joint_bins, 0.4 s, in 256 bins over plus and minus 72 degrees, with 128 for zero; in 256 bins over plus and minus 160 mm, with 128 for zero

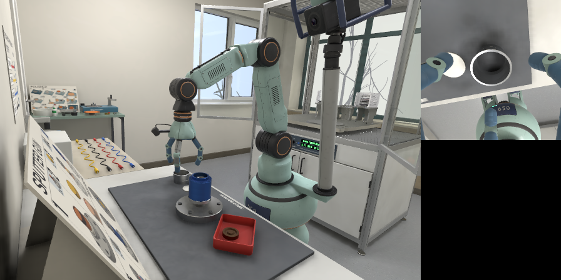R joints 7 1 108 1 60 128, 394 -45 78, -1 0 -100, -70 -71 1, 96, tips 0 -56 147, 48 28 147, -49 28 147. Torso joints 149. Base. Camera 811 653 351, -59 -77 -23, -80 60 5

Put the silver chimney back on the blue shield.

128 129 130 128 125 128 147 128 138 128 120 123 128 136 123 128 128 128 128 128
